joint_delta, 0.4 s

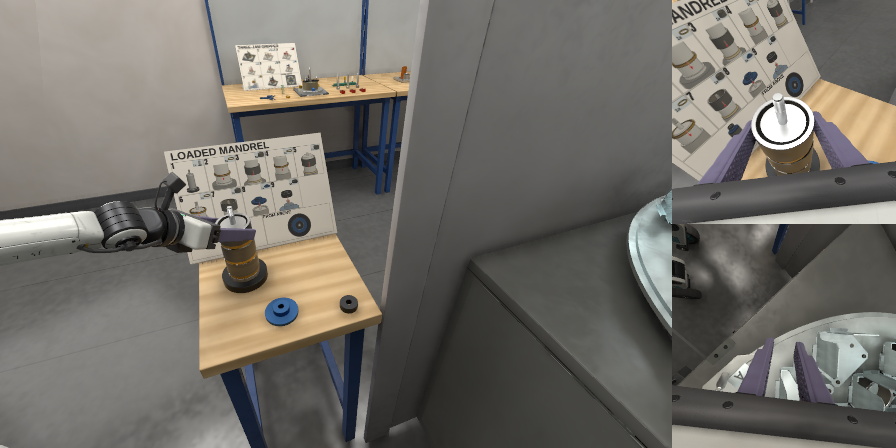R joints 95 69 -74 94 -83 96 -57, 491 -372 301, 20 16 -97, 98 -10 18, 29. L joints 39 87 -60 100 -127 18 36, 570 491 154, 82 -4 -57, -5 -100 0, 77. Torso joints 402. Base. Camera 150 38 586, 73 34 -59, 42 -91 0

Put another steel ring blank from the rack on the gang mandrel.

L498498500498494498505521 B500500500
